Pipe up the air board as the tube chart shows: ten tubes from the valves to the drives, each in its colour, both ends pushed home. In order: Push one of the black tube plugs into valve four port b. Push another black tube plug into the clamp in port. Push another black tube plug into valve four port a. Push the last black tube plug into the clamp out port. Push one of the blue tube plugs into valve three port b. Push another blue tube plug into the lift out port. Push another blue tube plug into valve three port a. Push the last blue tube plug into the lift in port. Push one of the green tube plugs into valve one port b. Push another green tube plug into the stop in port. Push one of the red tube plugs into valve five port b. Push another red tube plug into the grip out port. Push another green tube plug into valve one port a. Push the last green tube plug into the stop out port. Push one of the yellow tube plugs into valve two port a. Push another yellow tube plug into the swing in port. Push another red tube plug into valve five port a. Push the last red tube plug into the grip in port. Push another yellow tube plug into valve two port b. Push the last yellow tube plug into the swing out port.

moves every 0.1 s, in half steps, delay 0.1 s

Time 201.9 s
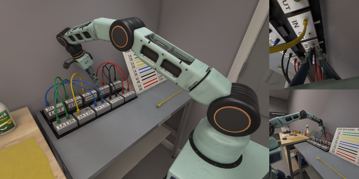C531 R446599442530590530430500571011e496520372

R500508500
R500510500
R500510500
R500512500
R502510499
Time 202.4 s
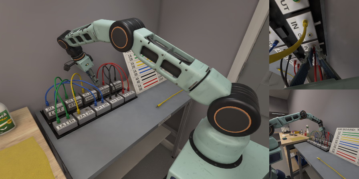C531 R446602443530590531430499571011e496521372

hold
hold
R502514499
R502520499
R503526497
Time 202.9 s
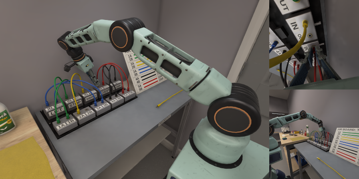C531 R446603442530590531430499571011e496521372

R505530497
R505534497
R505534497
hold
R505524497
